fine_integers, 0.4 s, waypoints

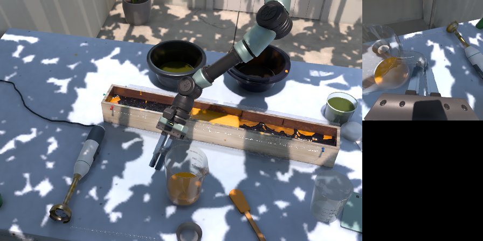R 626 -277 89, 69 -28 -67, -40 -92 -2, 10. Camera 1489 -66 1143, -70 -11 -70, -17 98 1
62569,-27710,8920,26842,-5712,12020,976

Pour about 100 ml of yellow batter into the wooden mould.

62550,-27671,7501,26915,-5773,12094,0
